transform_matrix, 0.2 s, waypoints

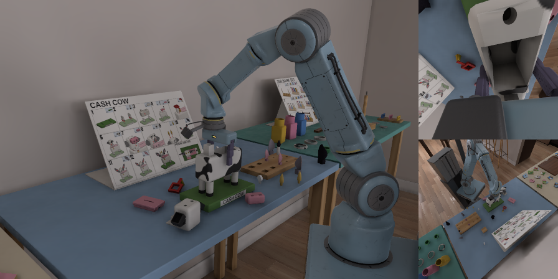R 489 -85 124, 0 0 -100, -91 42 0, 63. Base. Camera 191 893 461, 29 -92 -27, -95 -31 2
matrix: -0.425 -0.905 0.003 0.489 -0.905 0.425 -0.003 -0.085 0.002 -0.004 -1.000 0.124; gripper: 0.063
base: 0.000 0.000 0.000

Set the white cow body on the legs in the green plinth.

matrix: -0.417 -0.909 -0.004 0.489 -0.909 0.417 -0.002 -0.085 0.004 0.003 -1.000 0.136; gripper: 0.062
